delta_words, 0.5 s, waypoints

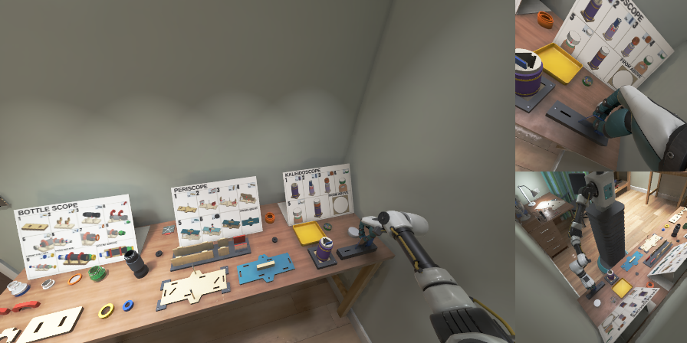R 471 656 489, 0 100 0, -24 0 97, 1, tips 15 37 125, 24 53 126, 7 53 126, -10 41 66, -22 39 60. Base. Camera 1573, 0 54 84, 100 0 0

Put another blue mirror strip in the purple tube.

R up 25 close 1t503522491i497488494m499490494r500500495l501501496 B500500500
